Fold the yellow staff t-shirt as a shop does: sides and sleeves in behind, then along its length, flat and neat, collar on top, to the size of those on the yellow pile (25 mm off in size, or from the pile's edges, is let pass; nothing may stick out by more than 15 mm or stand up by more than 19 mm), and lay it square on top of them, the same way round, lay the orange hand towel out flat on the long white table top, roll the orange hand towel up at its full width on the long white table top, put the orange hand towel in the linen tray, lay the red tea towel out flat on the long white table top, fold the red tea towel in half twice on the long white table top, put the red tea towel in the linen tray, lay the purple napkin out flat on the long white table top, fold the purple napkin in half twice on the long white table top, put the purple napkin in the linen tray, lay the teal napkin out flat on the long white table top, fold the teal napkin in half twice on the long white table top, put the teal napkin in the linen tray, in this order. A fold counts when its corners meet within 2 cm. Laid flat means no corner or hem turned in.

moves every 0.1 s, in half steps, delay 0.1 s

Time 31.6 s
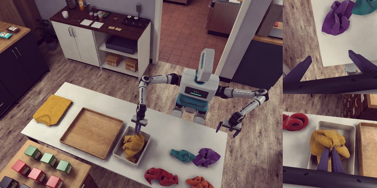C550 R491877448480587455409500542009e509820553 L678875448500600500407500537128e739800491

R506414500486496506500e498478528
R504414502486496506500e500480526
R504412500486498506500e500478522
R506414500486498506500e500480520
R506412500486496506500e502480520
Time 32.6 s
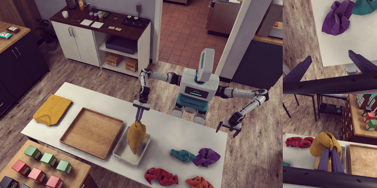C550 R493832448474571435407500537009e510810563 L678875448500600500407500537128e739800491

hold
hold
hold
hold
hold
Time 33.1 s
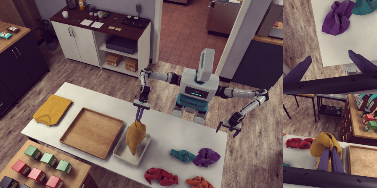C550 R493832448474571434407500537009e510810563 L678875448500600500407500537128e739800491

hold
hold
hold
hold
hold
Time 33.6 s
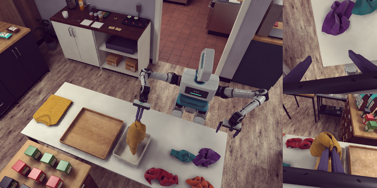C550 R493832448474571434407500537009e510810563 L678875448500600500407500537128e739800491

hold
hold
hold
hold
hold
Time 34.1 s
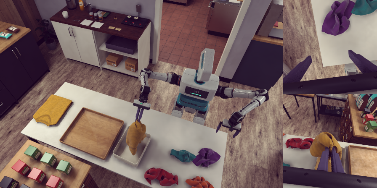C550 R493832448474571434407500537009e510810563 L678875448500600500407500537128e739800491

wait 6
R504460504490500504500 L506494502494510506500
R508422508482500508500 L512488504486518512500
R512404512478498510500 L518484508484522514500
R512408510478500508500e504484524 L516486508484522512500
R508412506478500508500e506482520 L512486506486522512500
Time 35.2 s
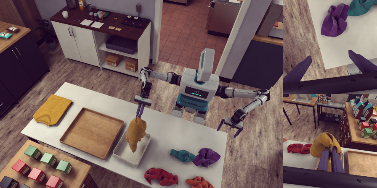C550 R495816450470560426407500537009e510808568 L681872449491599491413497549128e751810498

R510410506478500508500e504486516 L514484506486522512500
R510408508478500508500e504486514 L516484506484522512500
R508408508478500508500 L514486506484522512500
R508408506478500510500 L512486506486522512500
R508408506478500510500 L512486506486522512500
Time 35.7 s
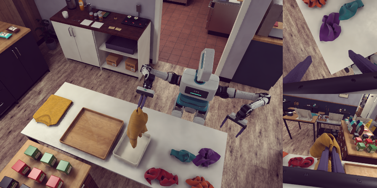C550 R497792452466542416407500537009e512804571 L685868451476595480426495567128e761832503

R510408508478500508500 L514484508486522512500
R510408510478500508500e510482508 L514482508486522512500
R510408510476500508500e510482510 L514484508484522512500
R508410512476500508500e510484506 L514484508484522512500
R510408510478500508500 L514484508486522512500
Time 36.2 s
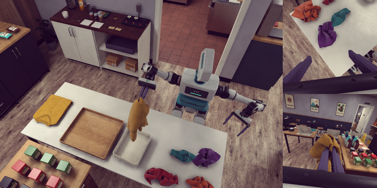C550 R500766454464521409407500537009e515800572 L689864453458587473443498582128e760859503

R514412512480500508500 L510484508488522512500e490548508
R530440517486496506500 L500484508490522516500e496528512
R546470525492494504500 L488482510494522518500
R552484527496492502500 L482482510496522518500
R554484525498492500500 L482482508494524520500
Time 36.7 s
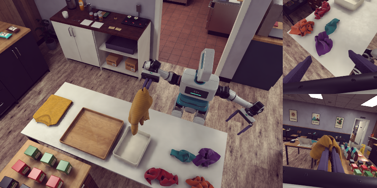C550 R508750459466507406406500535009e516797574 L689859456440577476462499592128e758868504

R554484525498492500500 L482482508494524520500
R556486525498492502500 L482482510496524520500
R554486527498492502500e498500504 L482482512496524520500
R554484527498492500500 L484480510496522520500
R554484527498490500500 L486480510496522520500
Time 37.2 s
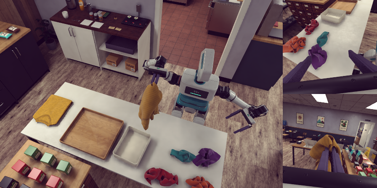C550 R523746466472505404404500528009e517796576 L685854458423563489484498599128e755873503

R556482527496490502500e500500496 L486480512496524520500
R554484527496492500500e502498494 L484480512494524520500
R550488523498494500500 L486482508494522520500
R532490515 L492488506498512512500
R512494506500496502500 L498496502500504504500
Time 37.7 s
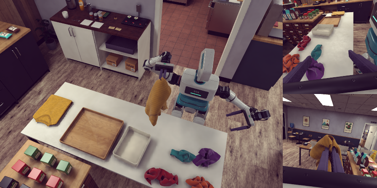C550 R538742473479503402402500521009e518795577 L681849461412547505506501600128e752876501

hold
hold
R500500500498500500500
hold
hold
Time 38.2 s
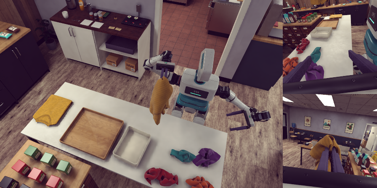C550 R538742473480503402402500520009e517795577 L681849461412547505506501600128e752876501

hold
hold
hold
hold
hold
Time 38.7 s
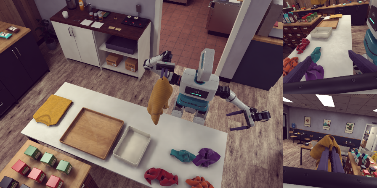C550 R538742473480503402402500520009e517795577 L681849461412547505506501600128e752876501

hold
hold
hold
hold
hold
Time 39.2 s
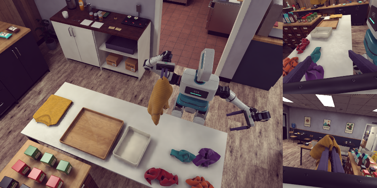C550 R538742473480503402402500520009e517795577 L681849461412547505506501600128e752876501

hold
hold
hold
hold
hold
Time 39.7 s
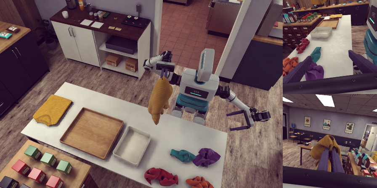C550 R538742473480503402402500520009e517795577 L681849461412547505506501600128e752876501

hold
hold
hold
hold
hold
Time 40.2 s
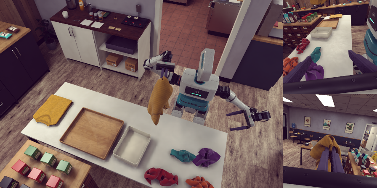C550 R538742473480503402402500520009e517795577 L681849461412547505506501600128e752876501

hold
hold
hold
hold
hold
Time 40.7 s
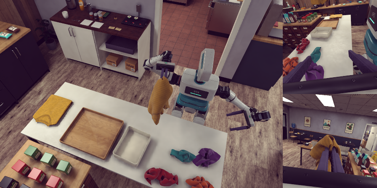C550 R538742473480503402402500520009e517795577 L681849461412547505506501600128e752876501

hold
hold
hold
hold
hold
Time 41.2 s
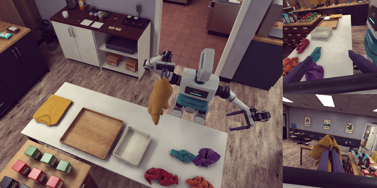C550 R538742473480503402402500520009e517795577 L681849461412547505506501600128e752876501

hold
hold
hold
hold
L472474502500498504500
L446446503500498508500
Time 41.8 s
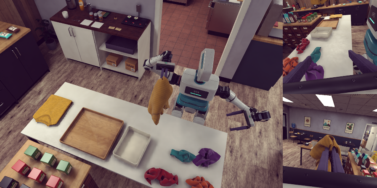C550 R538742473480503402402500520009e517795577 L679847461411546505506501600128e752875500

L436434505500498508500
L436434503500496508500e518438490
L436434503500496508500e520430494
L438434505500496510500e520424498
L450446503
